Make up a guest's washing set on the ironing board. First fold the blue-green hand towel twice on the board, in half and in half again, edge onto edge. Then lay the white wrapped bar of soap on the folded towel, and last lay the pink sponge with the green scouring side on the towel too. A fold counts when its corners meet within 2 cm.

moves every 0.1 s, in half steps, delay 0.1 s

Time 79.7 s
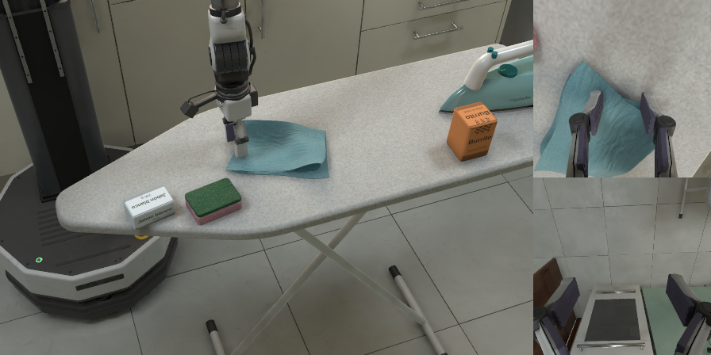C548 R355702426500600500594500534096e331606490 L485756510503600494460507591045e474627538

L497446490504512502500
L494454479507520502500
L494472482505518503500
hold
L498498501500502500500
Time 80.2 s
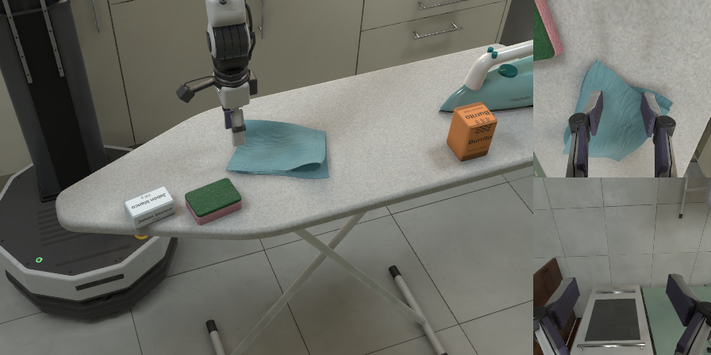C548 R355702426500600500594500534096e331606490 L484745507501600497469503595045e472619540

hold
hold
hold
L501500502500506500500
L507504502502512499500
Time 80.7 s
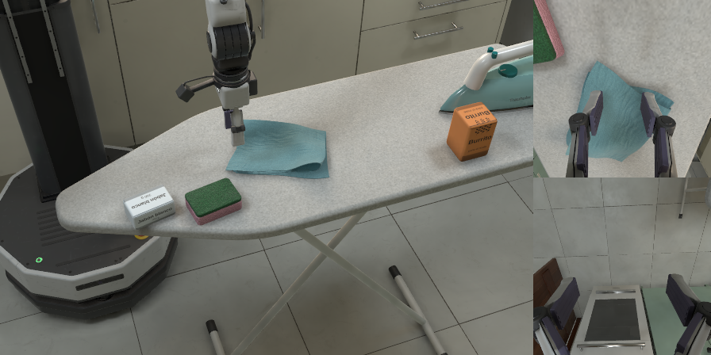C548 R355702426500600500594500534096e331606490 L484745507501600497470503595045e472619540

L514510502503524500500
L517514502503532500500
L520514500503538500500
L520516500504538499500
L517516499503534500500
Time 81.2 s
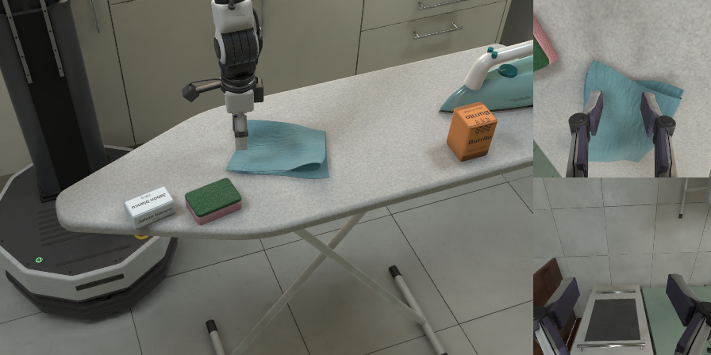C548 R355702426500600500594500534096e331606490 L488748506500600499490501600045e474623540

L513520500503526500500
L507526502502516499500
L504532502
L500530503
L498522501
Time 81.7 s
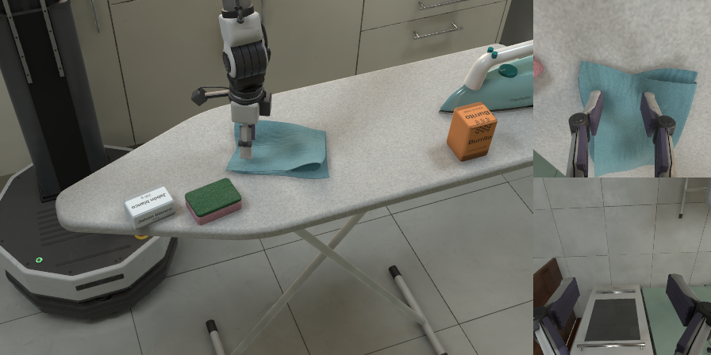C548 R355702426500600500594500534096e331606490 L491754506500600501510499600045e475629538

L498512501
hold
L501498502500494500500
L506498501500490500500
L510498500500488500500
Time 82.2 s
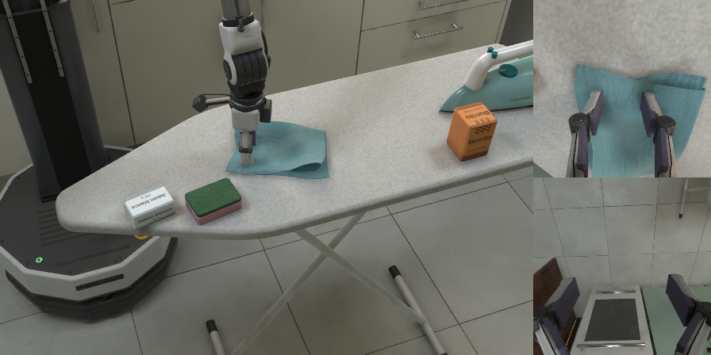C548 R355702426500600500594500534096e331606490 L491757506500600501509499600045e474632537

L510498500500488500500
L510498500500488500500
L509498498499488498500
L506498501
hold
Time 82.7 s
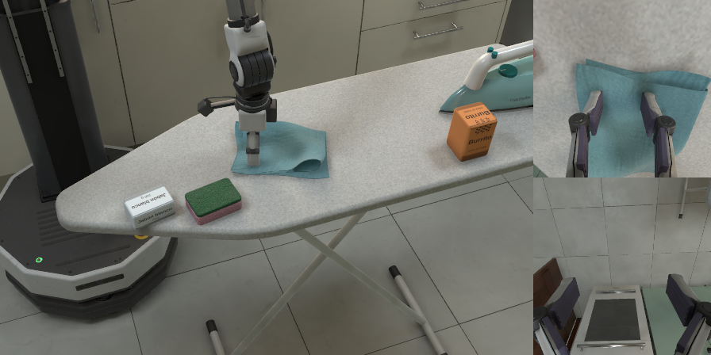C548 R355702426500600500594500534096e331606490 L494758505500600501498499600045e476633538

L500498503500500500500
L498498501
hold
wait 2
L497498505
L495498509
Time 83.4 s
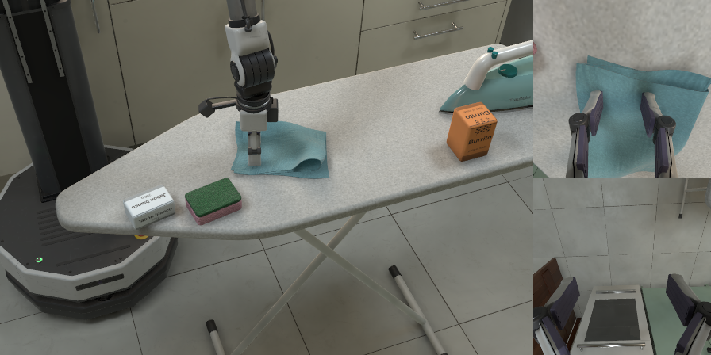C548 R355702426500600500594500534096e331606490 L494758505500600501497499600045e476634538

L496496508
L497494505
L497484502
L497472502
L493454498500502500500
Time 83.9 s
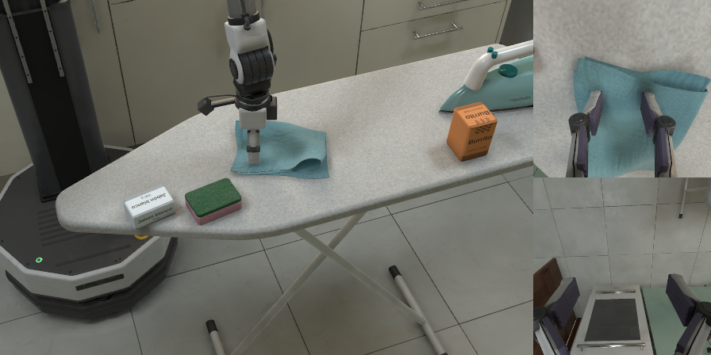C548 R355702426500600500594500534096e331606490 L494757506500600501497499600045e476632539

L488444491498504501510
L479442483
L474448480
L479466486
L489484496
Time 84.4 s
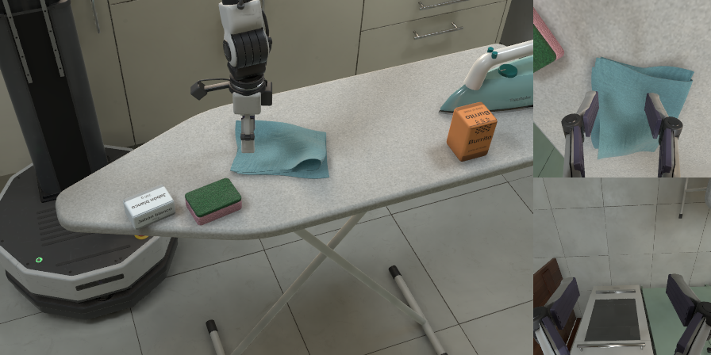C548 R355702426500600500594500534096e331606490 L491745503500600500499500600055e474622540

hold
hold
hold
hold
hold
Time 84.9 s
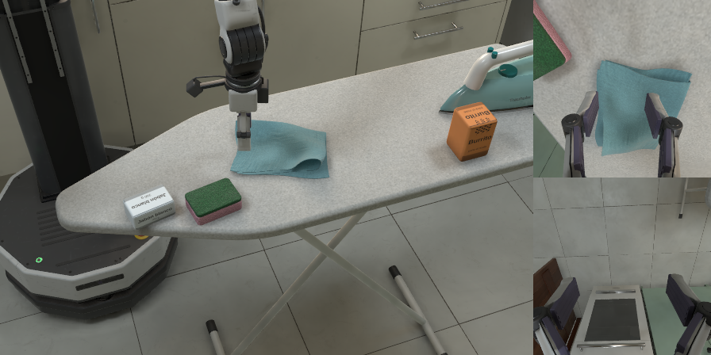C548 R355702426500600500594500534096e331606490 L490743502499600500499500600055e473621540

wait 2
L499506498504502499500
L501514494512504499500
L501526489519506498500
L502532486522508498500
L499536488517506499500
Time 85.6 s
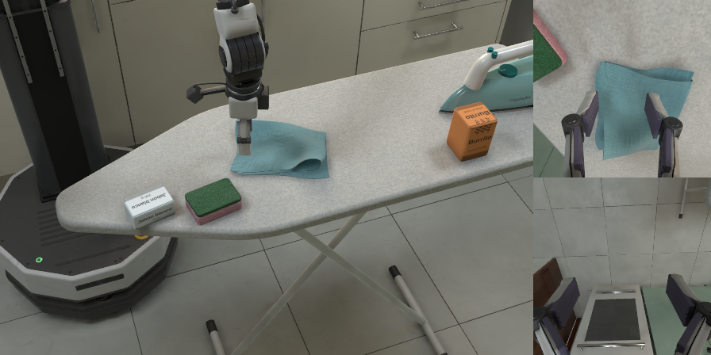C548 R355702426500600500594500534096e331606490 L490746501500600507501493600055e471625537

L498536494510504500500
L497532500
L500528503
L500522503500500500500
L498518501
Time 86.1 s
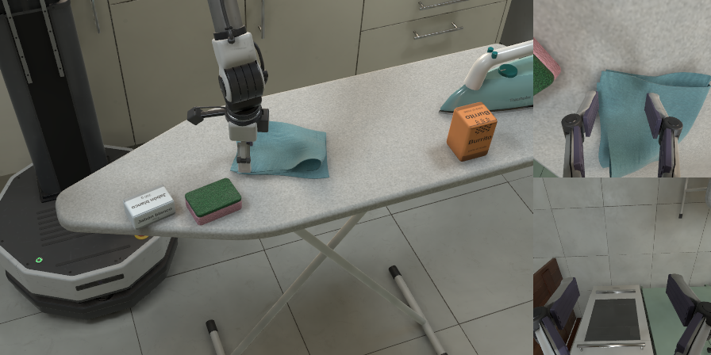C548 R355702426500600500594500534096e331605490 L490755499500599516504484599055e468637532

hold
L495502504
L493498508
L490498510
L492498509
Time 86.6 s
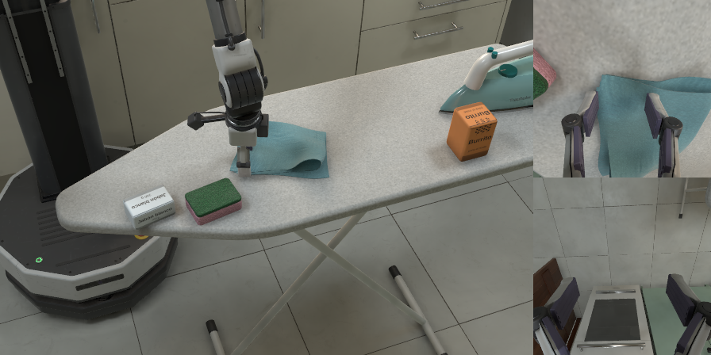C548 R355702426500600500594500534096e331606490 L490757499500599516504484599055e468639532

hold
hold
hold
L498482501
L494462499
L485436491
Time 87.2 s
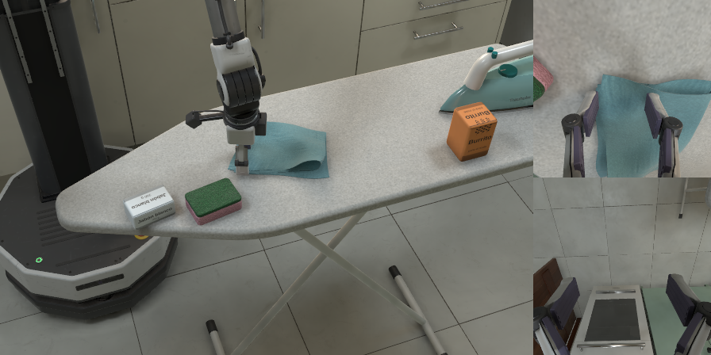C548 R355702426500600500594500534096e331606490 L489757500500599516504484599055e468638532

L472426484500498500505
L455432469497488502500
L440452456492476503507
L428474444489468506500
L422488439488464507506
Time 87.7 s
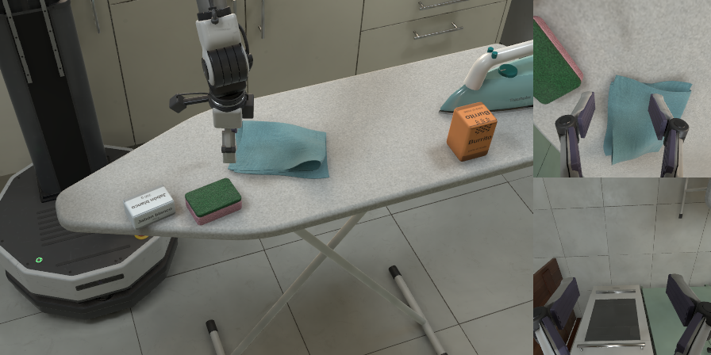C548 R355702427500600500594500534096e331606490 L481742494499599513497487599065e462625531

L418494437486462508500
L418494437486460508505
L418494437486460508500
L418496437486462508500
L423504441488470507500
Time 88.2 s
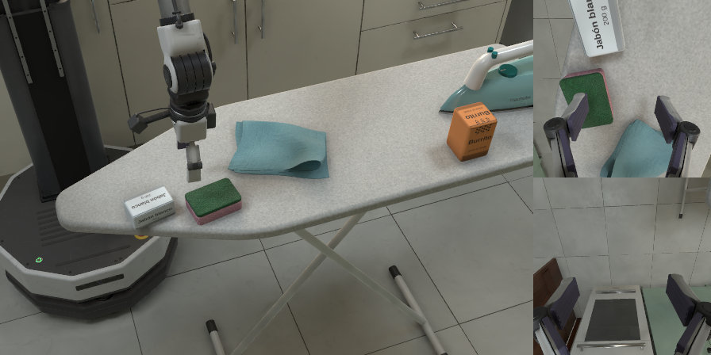C548 R355702426500600500594500534096e331606490 L462740479491600502466495594077e450625526

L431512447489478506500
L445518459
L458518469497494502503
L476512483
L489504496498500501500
